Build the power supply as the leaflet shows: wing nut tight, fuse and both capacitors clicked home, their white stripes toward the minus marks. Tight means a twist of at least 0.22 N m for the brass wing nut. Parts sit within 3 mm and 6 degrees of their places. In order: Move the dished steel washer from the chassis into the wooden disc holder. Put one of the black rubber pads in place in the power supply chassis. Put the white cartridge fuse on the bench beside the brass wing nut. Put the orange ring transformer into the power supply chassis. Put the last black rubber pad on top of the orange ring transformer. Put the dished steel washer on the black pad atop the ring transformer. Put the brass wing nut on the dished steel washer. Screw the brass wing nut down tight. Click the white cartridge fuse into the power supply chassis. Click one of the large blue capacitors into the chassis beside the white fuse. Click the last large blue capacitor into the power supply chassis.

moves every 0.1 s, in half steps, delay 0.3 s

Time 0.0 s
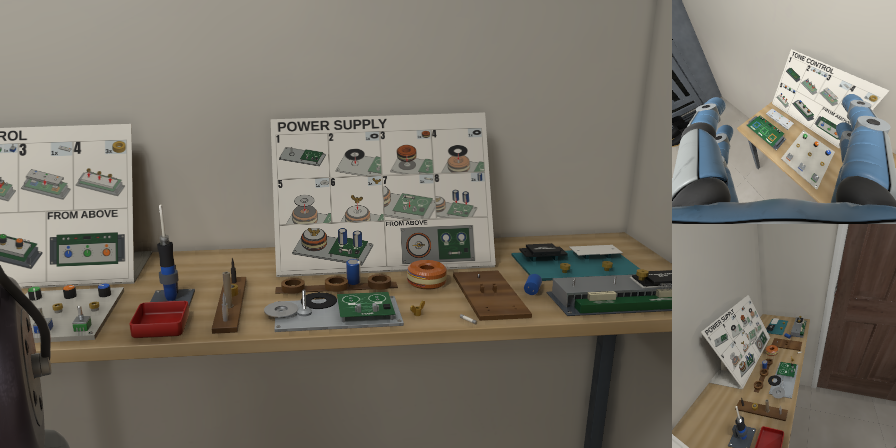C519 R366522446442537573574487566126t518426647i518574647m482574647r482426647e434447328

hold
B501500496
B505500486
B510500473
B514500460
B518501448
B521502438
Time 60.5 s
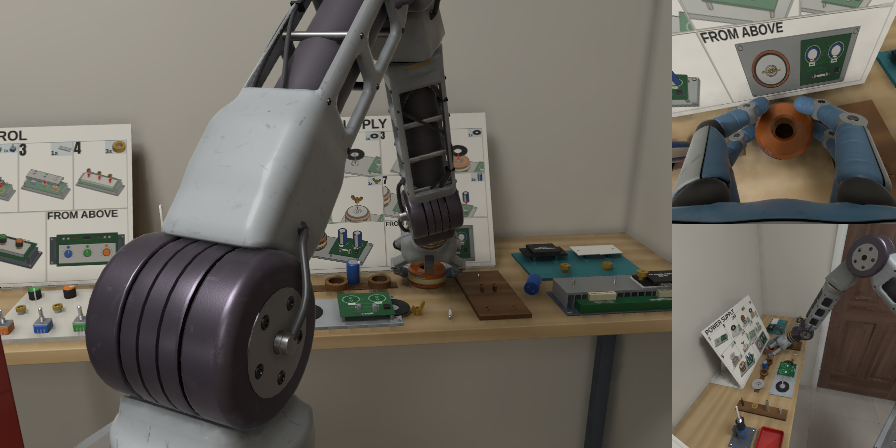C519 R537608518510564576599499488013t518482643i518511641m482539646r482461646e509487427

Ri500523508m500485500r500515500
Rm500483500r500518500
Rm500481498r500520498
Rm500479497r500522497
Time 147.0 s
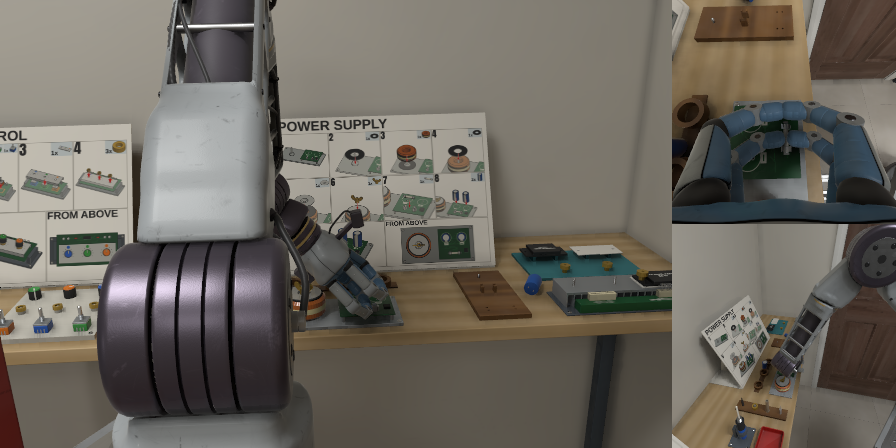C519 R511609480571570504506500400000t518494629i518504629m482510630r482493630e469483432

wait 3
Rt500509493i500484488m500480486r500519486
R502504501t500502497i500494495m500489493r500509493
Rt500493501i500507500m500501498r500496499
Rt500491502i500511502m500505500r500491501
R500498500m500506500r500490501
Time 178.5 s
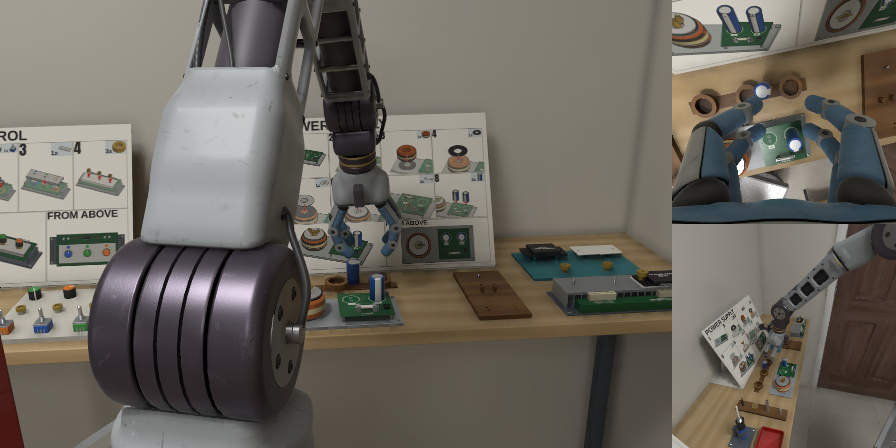C519 R508593505511595529599492488046t518469647i518531647m482531646r482469647e486471418

R486498524555498501500
R491506520542496503500
R493514517530496504500
R497512510
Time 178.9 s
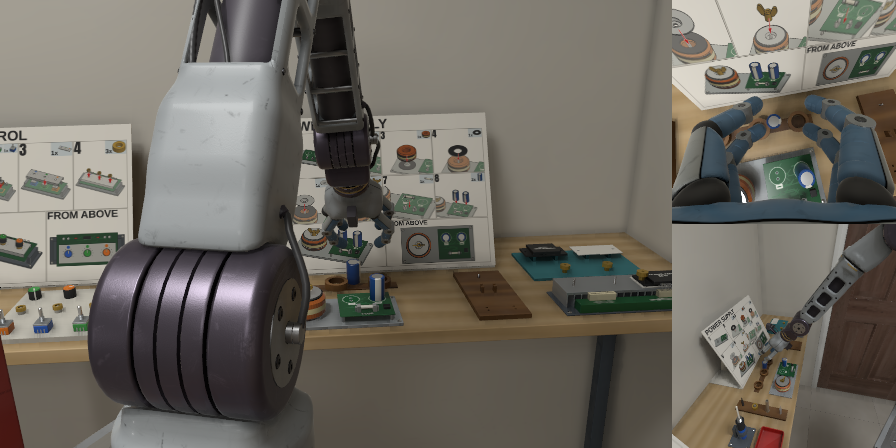C519 R505590512512570570599496487046t518469647i518531647m482531646r482469647e486470417

R498506503507500500500
R500500500503500499500
hold
R500502500t500502500i500498500m500499500r500502500
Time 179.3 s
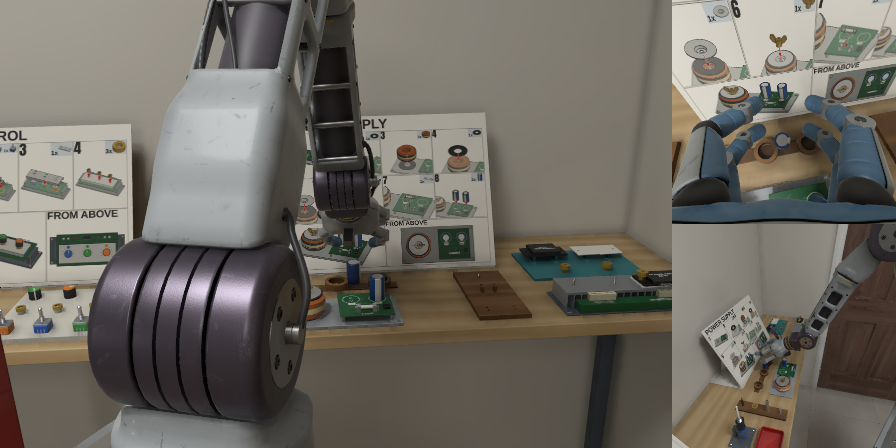C519 R504592515509556582599500489046t518469647i518531647m482531646r482469647e488473421

R499516497500506500500t500505500i500495500m500495500r500505500
R496532495500510500500t500507498i500490498m500490498r500510498
R494540494500510500500t500501500i500499500m500499500r500501500
R496538495500508500500t500501500i500499500m500500501r500501500
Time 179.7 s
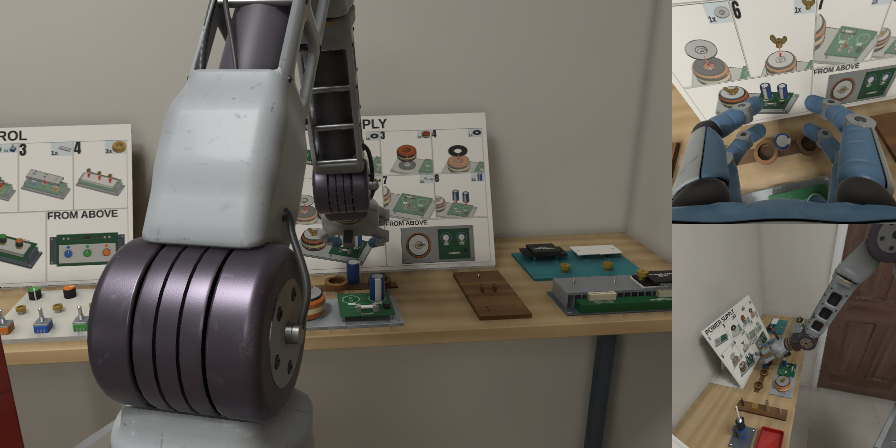C519 R504592515510556583599500488044t518470647i518530647m482530646r482470647e488474422

R498530496t500499501m500502501r500498501
R500522500
R500514500
hold
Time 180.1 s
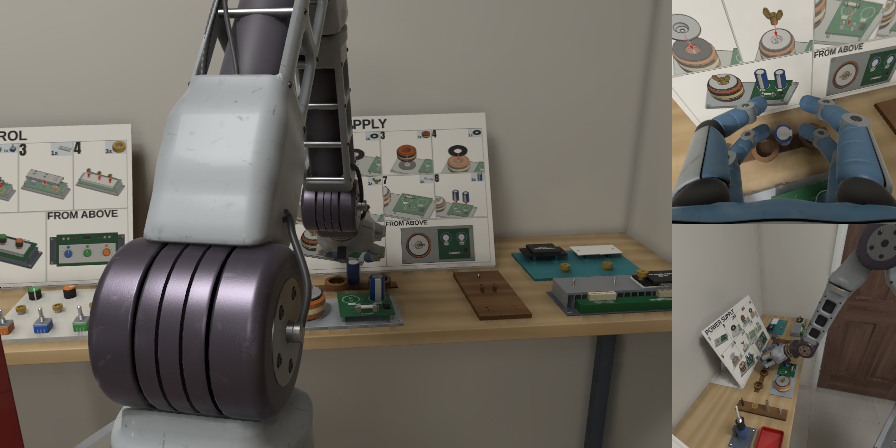C519 R503600514515556582598500482036t518474646i518526646m482526647r482474646e486479427

hold
hold
Rt500504500i500497500m500497500r500504500
Rt500507500i500493500m500493500r500507500
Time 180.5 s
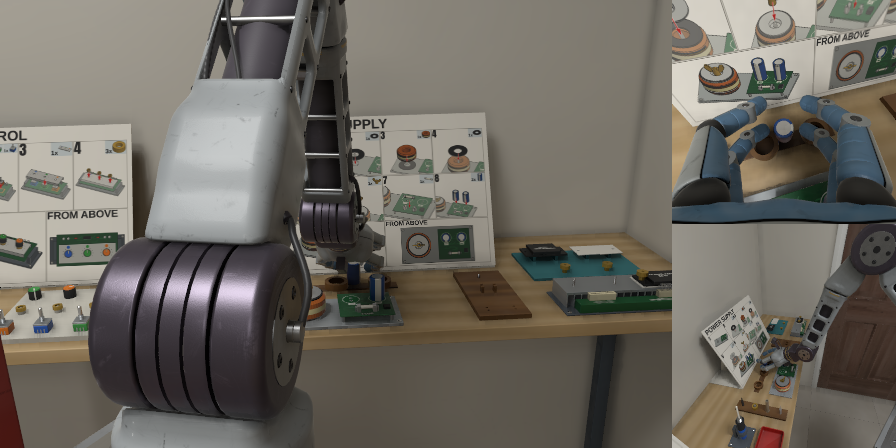C519 R503603514515556582598500482036t518474647i518526646m482526647r482474647e487480429

Rt500510500i500491500m500490500r500510500
Rt500511500i500489500m500489500r500511500
Rt500503499i500496499m500496499r500504499
Rt500507496i500488495m500486494r500515494
Rt500514492i500478488m500474487r500527486
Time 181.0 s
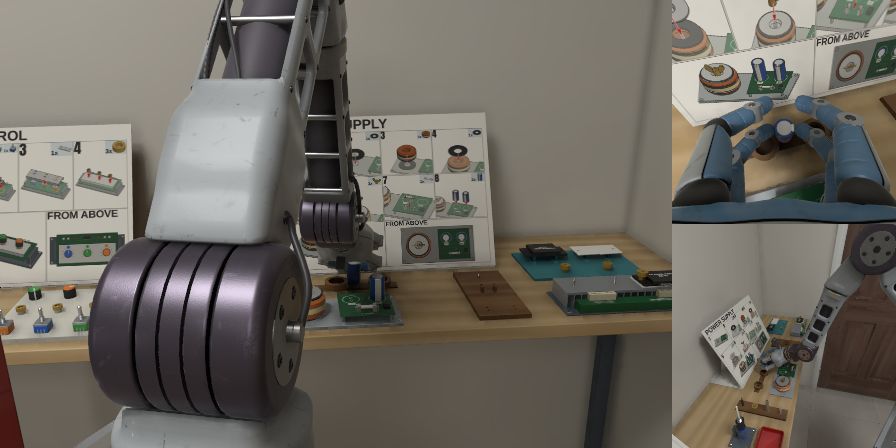C519 R503603514515556582598500482017t518484647i518517647m482519647r482481647e487480429

Rt500520489i500471483m500465481r500535480
Rt500514492i500480488m500466481
Rt500513493
Ri500483490
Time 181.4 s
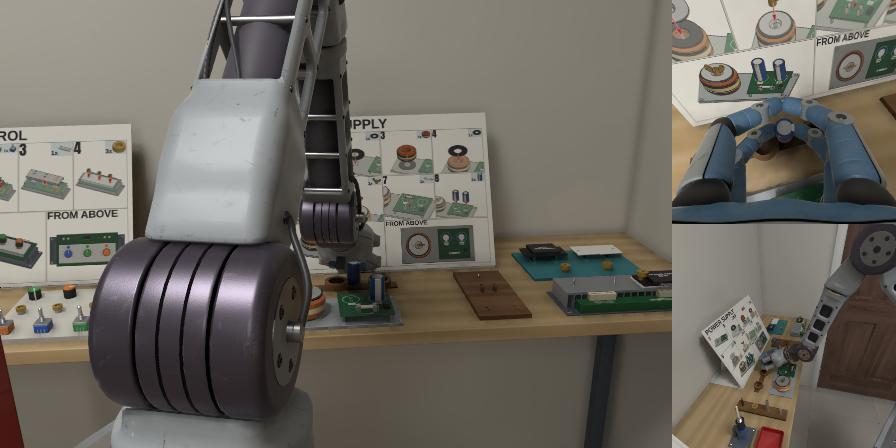C519 R503603514515556582598500482000t518493642i518504640m482517646r482483646e487480429

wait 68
Rt500487504i500509505
Rt500480504i500513505
Rt500481504
Ri500511503
Ri500511502
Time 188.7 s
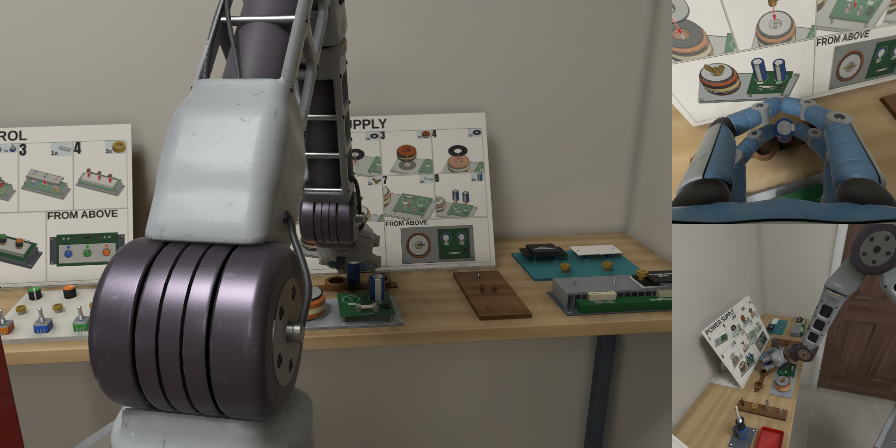C519 R503603514515556582598500482009t518483645i518509644m482517646r482483646e487480429

Ri500511501
Rt500499500i500509500
hold
hold
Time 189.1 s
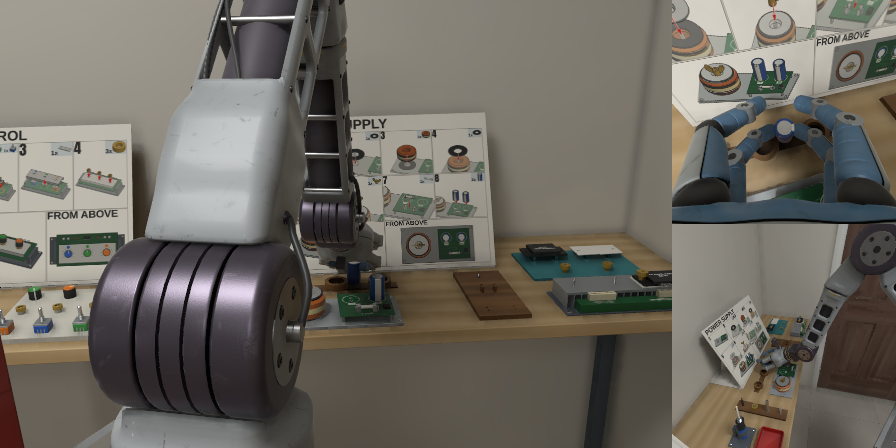C519 R503603514515556582598500482034t518473647i518523647m482517646r482483646e487480429

hold
R500482496502510501500
R500464488504524500500
R497466477506538497500
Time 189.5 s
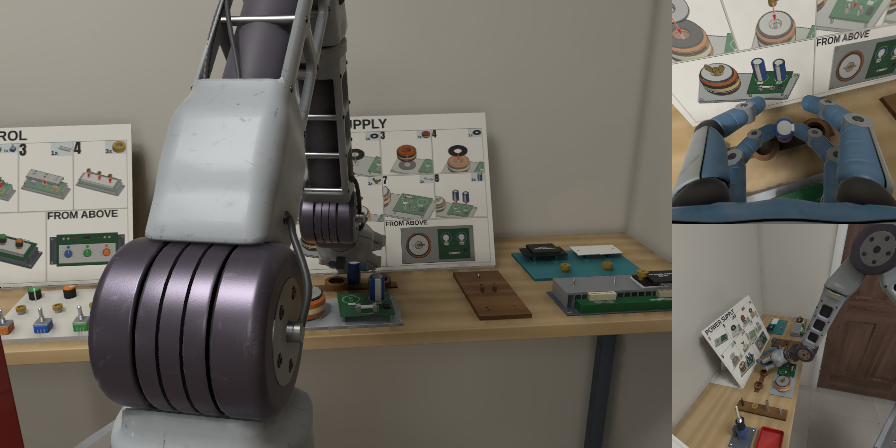C519 R503603514515556582598500482040t518472647i518528646m482517646r482483646e487480429

R495480469507546495500
R493490464506552494500
R497494461504554493500
R496496463502556492500
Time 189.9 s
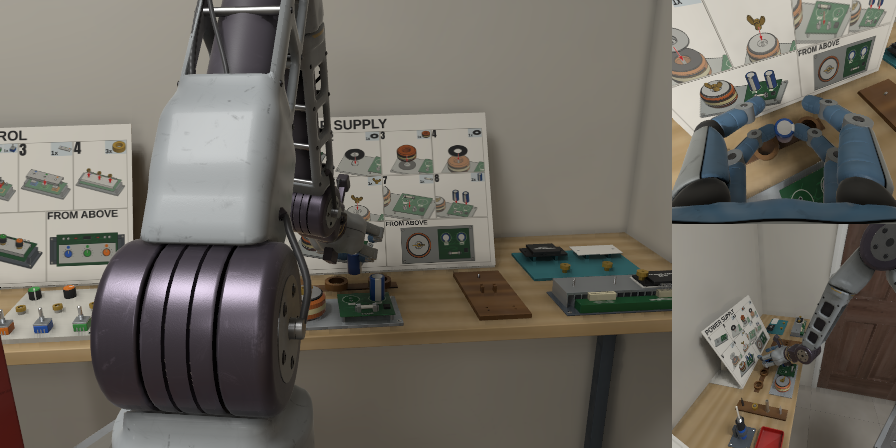C519 R503596510535552578591501458040t518472647i518528646m482517646r482483646e478476426

R498498464501556494500
R496498467500556496500
R497498468501556498500
R495500472501556503500
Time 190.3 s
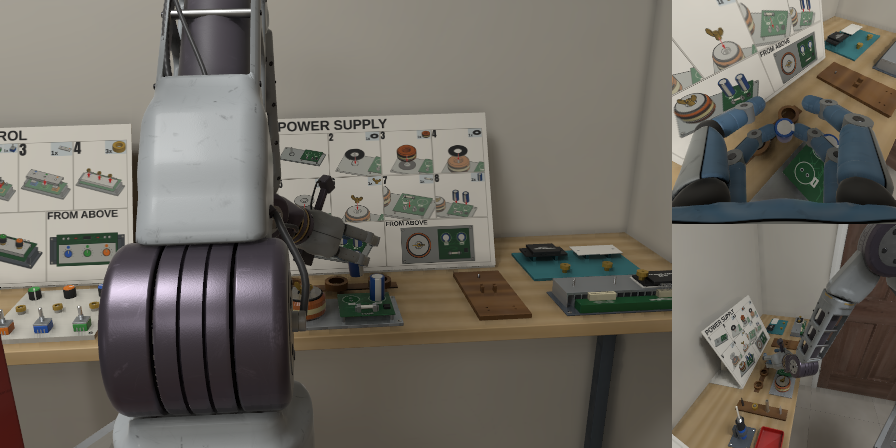C519 R503595501565548559568499426040t518472647i518528646m482517646r482483646e465478428

R497500473499554506500
R497500477499552509500
R500504479498548511500
R499512486498536511500
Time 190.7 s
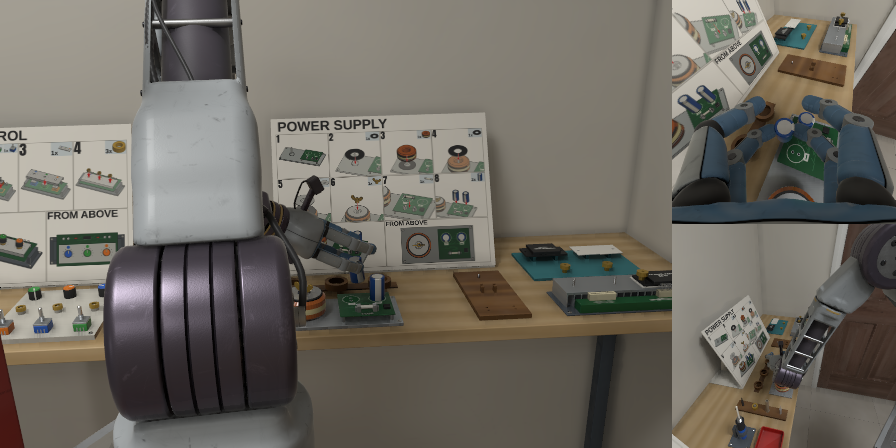C519 R503595494582550529533500406040t518472647i518528646m482517646r482483646e459482430

R500516488499524506500
R501512494498512503500
hold
R500500500
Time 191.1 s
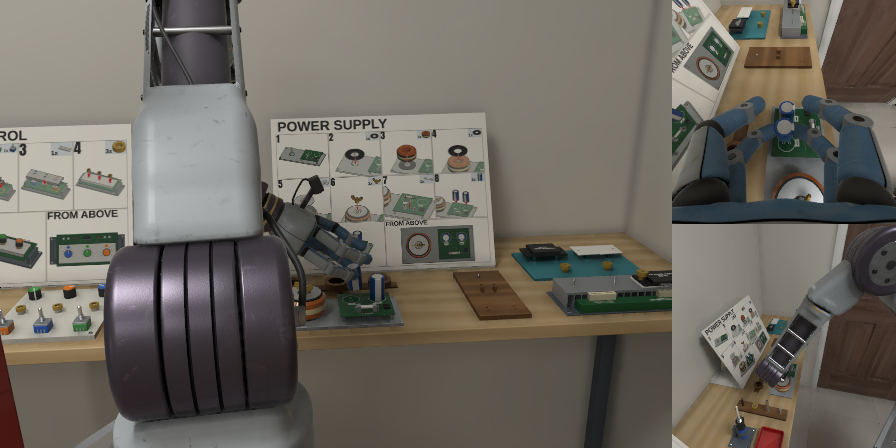C519 R503597490583555506507501400040t518472647i518528646m482517646r482484646e459485433

hold
hold
R497504501
R496506502
R495508504499498502500
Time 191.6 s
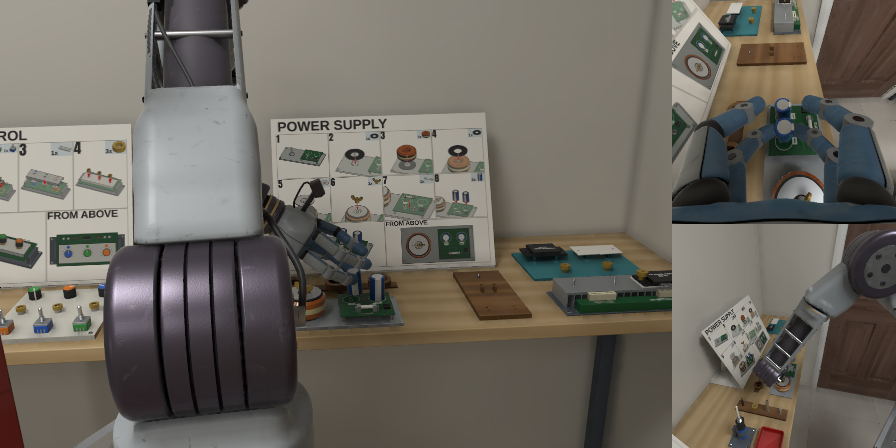C519 R503598490583556505505501400040t518472647i518528646m482517646r482484646e459485433

R495508501
R497506501
R499506502
R500506500
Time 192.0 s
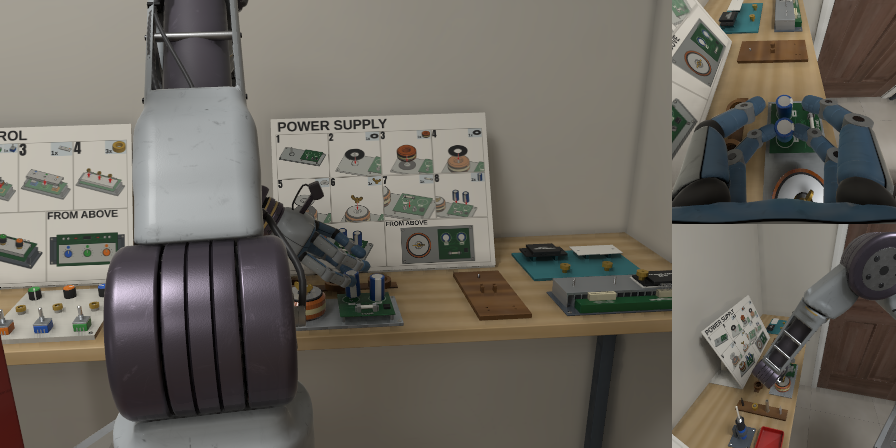C519 R502599490582557505506500400040t518472647i518528646m482517646r482484646e458486434

R500508500
R500510500
R500512500
R503514499
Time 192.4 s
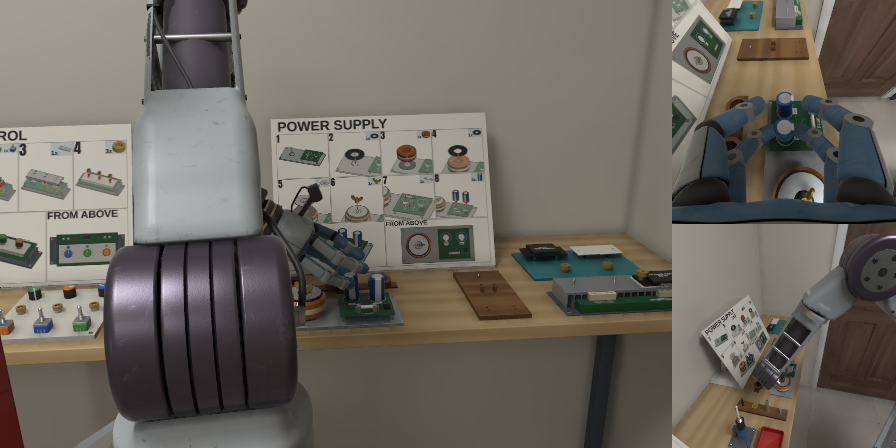C519 R501600490582557505506500400040t518472647i518528646m482517645r482484645e458487434

R503516499
R500500500
R503500499
hold
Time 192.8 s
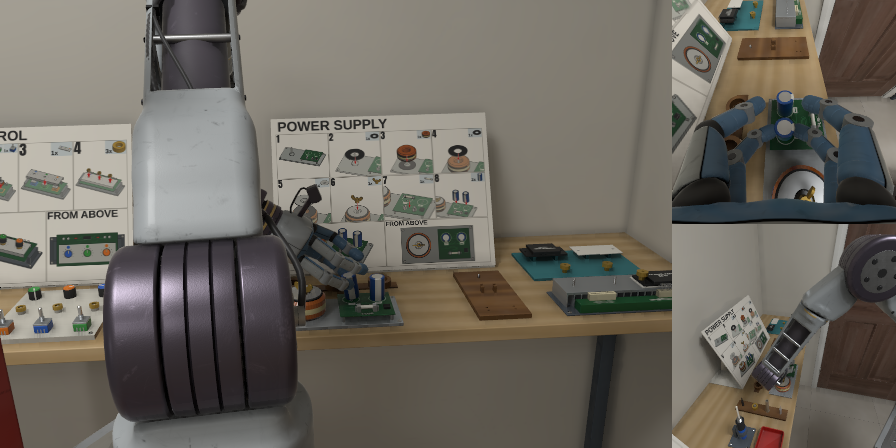C519 R501600490582557505506500400040t518472647i518528646m482517645r482484645e458487435

hold
hold
hold
hold
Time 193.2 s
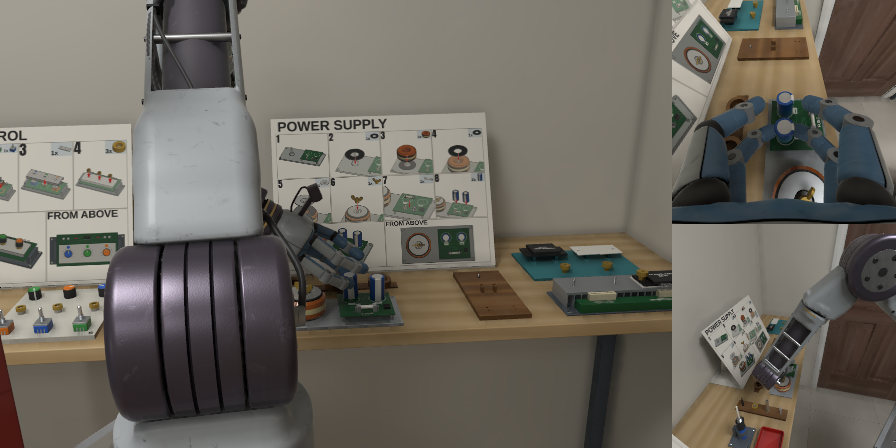C519 R501600490582557505506500400040t518472647i518528646m482517645r482484645e458487434

R503504499
hold
R501502498
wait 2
R501498498
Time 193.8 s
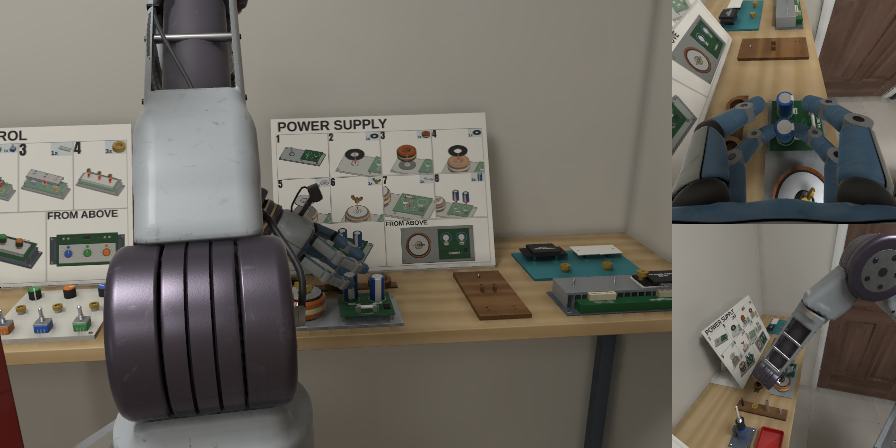C519 R501600490582557505506500400040t518472647i518528646m482517645r482484645e458487434

R498500499
R497500501
R501498503
hold
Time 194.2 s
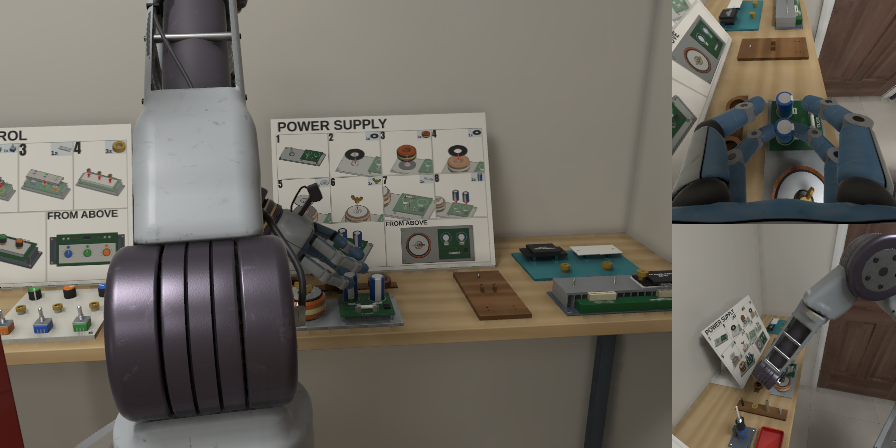C519 R501600490582557505506500400040t518472647i518528646m482517645r482484645e458487434

R501502503
R499504502
R500506500
R500506500
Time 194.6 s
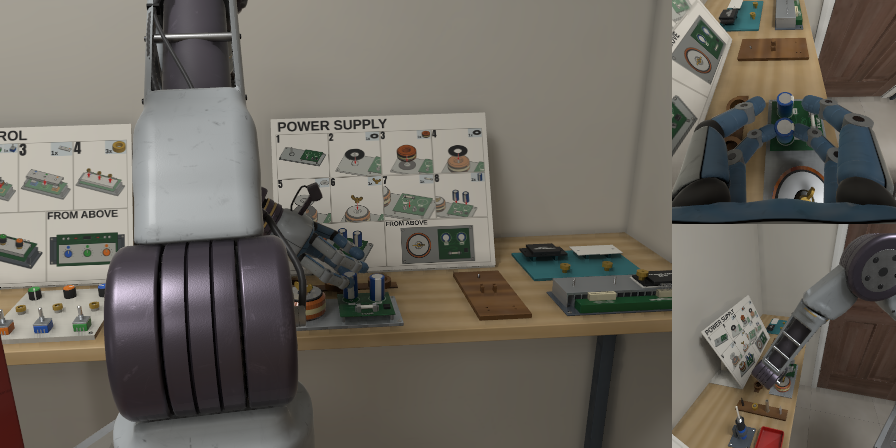C519 R501600490582557505506500400040t518472647i518528646m482517645r482484645e458487434

R500506500
hold
hold
hold
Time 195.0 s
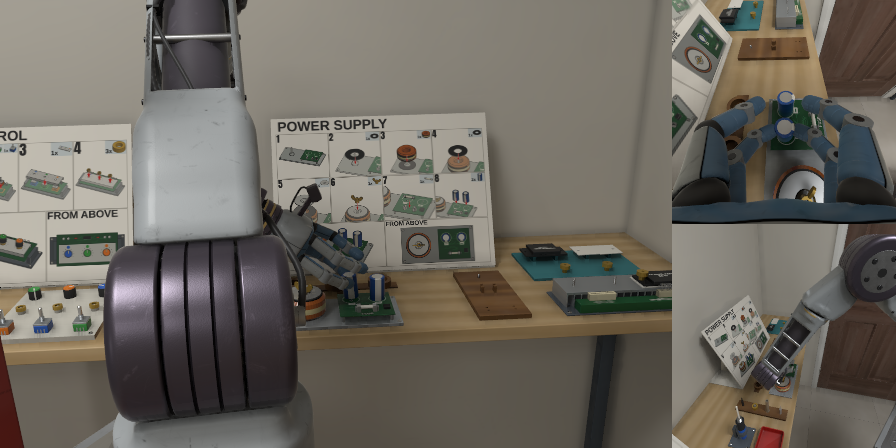C519 R501600491582557505506500400040t518472647i518528646m482517645r482484645e458487435

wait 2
R503504499
R504502500
R503502499
hold
R500504500
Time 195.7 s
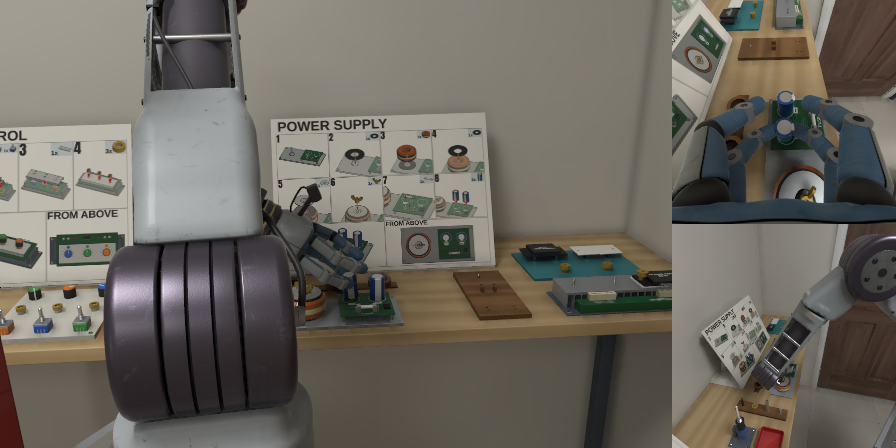C519 R501600491582557505506500400040t518472647i518528646m482517645r482484645e458487434

R500506500
hold
R503506499
R506504497
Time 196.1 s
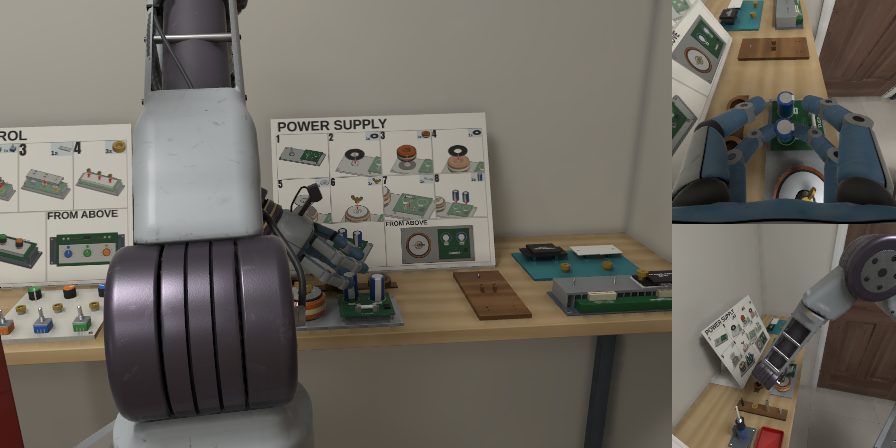C519 R501600491582557505506500400040t518472647i518528646m482517645r482484645e458487434

R505502496
hold
R502500497
R500500496
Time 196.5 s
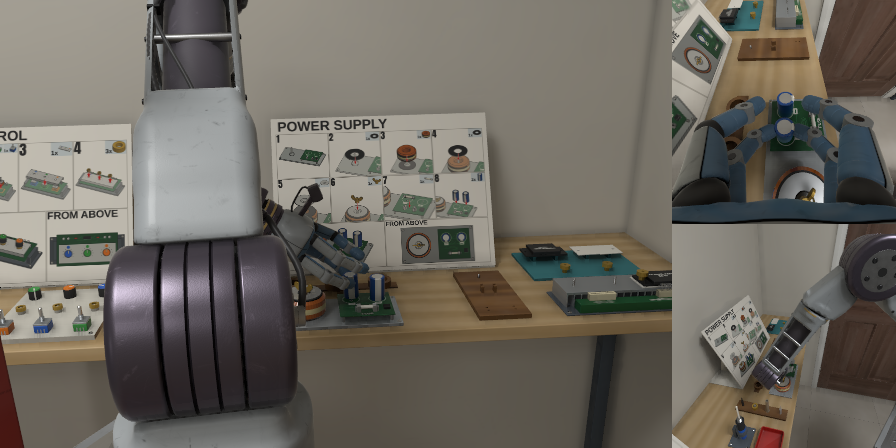C519 R502600490582557505506501400040t518472647i518528646m482517645r482484645e458487434

R498500496
R497498498
R498500499
R499502502
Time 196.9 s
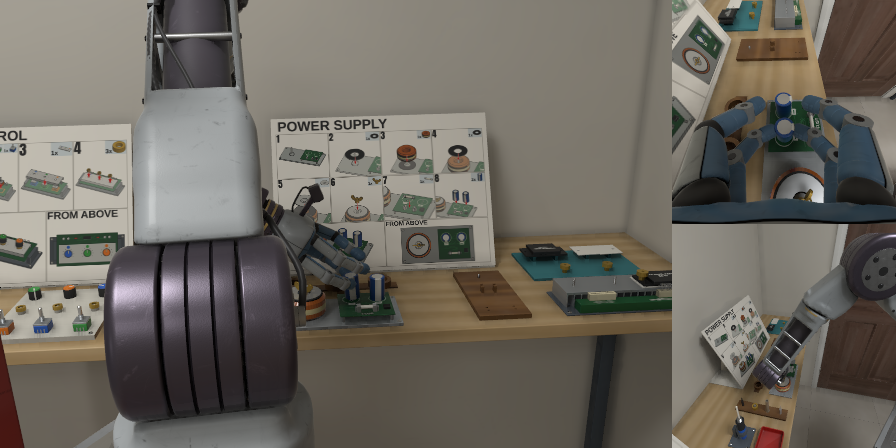C519 R502600490582557505506500400040t518472647i518528646m482517645r482484645e458486434

R499506502
R500506500
R500506500
hold
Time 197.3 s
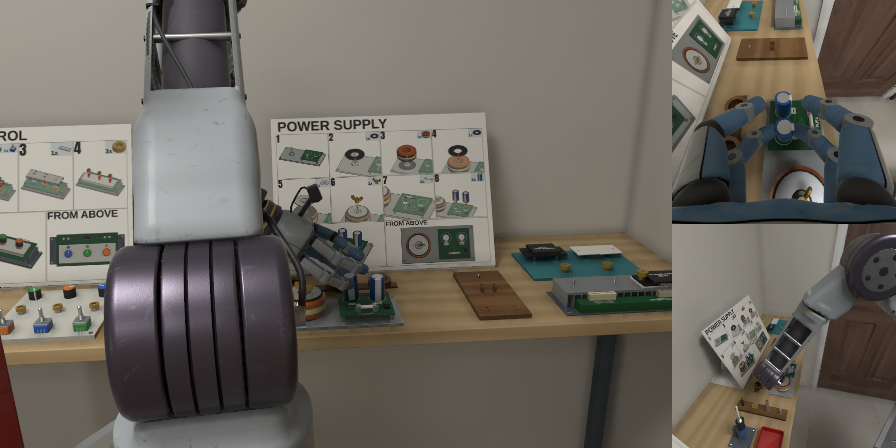C519 R501600490582557505506500400040t518472647i518528646m482517645r482484645e458487434

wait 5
R501502503
hold
R500504500
R500506500
